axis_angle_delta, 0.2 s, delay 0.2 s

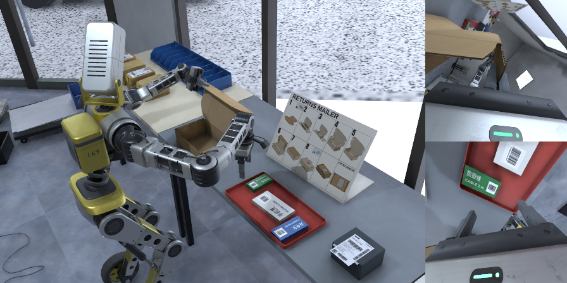R 420 -358 911, 0 0 -100, -77 -64 0, 93. L 547 113 1035, 0 -100 0, 39 0 92, 2. Base. Camera -350 -1436 1948, 42 71 -57, 83 -55 -7

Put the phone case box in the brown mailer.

right position: 0.4 -6.8 -0.8; rotation: -0.01 0.01 -1.00 16.4; gripper: 10.1
left position: 0.0 0.0 0.0; rotation: 0.86 -0.15 -0.49 0.1; gripper: 0.0
base: 0.0 0.0 0.0
